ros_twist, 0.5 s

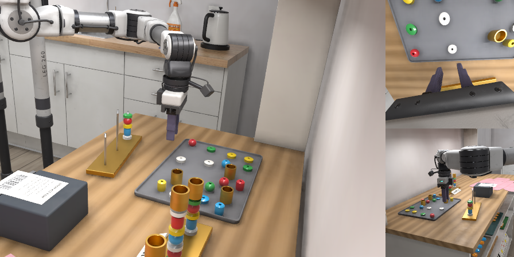R 683 130 78, -1 0 -100, 39 -92 -1, 35. Base. Camera 1141 -587 436, -45 81 -37, 85 52 9

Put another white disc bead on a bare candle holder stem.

twist: {linear: {x: 0.063, y: 0.000, z: -0.033}, angular: {x: 0.00, y: 0.00, z: 0.00}}
gripper: {position: 0.035}
cmd_vel: {linear: {x: 0.000, y: 0.000}, angular: {z: 0.000}}
